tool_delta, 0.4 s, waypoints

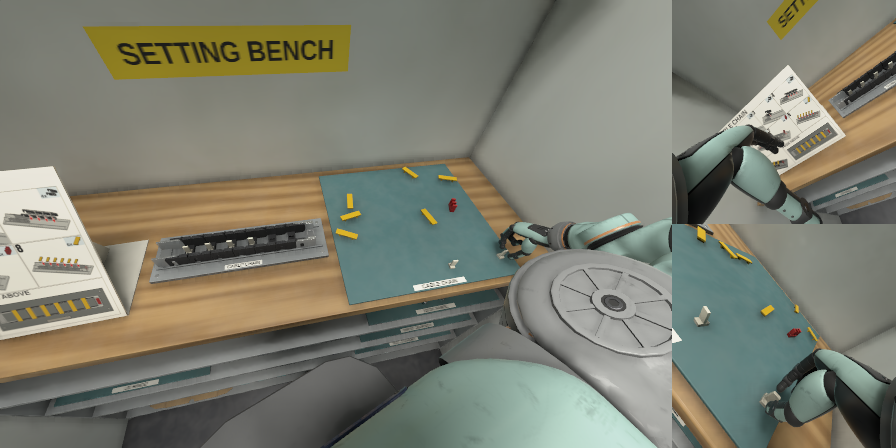R 437 500 330, 0 100 0, -31 0 95, 7, tips 13 25 104, 13 53 105, 6 36 62. L -436 275 7, 0 100 -1, 49 -1 -87, 81, tips 13 10 103, 18 -89 104, 3 -90 105. Base. Head -29 47. Camera 540, 3 78 62, 100 -4 0

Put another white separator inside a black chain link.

R500500500500500500493t500506500i500496500m500500500 L500500500500500500500
